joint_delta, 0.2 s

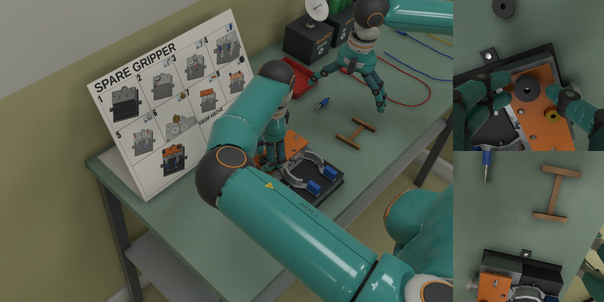R joints 75 70 -50 104 89 -97 -148, 471 -273 138, 0 0 -100, -95 -31 0, 126, tips 0 -90 136, 12 89 137, -12 89 138. L joints 103 29 -83 78 -86 81 48, 501 -16 86, 0 0 -100, 93 -38 0, 34, tips 0 26 145, 12 -25 146, -12 -25 146. Torso joints 462. Base. Camera 79 566 915, 45 -48 -75, -71 -71 3

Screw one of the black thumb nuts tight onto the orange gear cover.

Rt500500500i500500500m500500500 L503502495502503496785501t500499500i500499501m500500499 B500500500
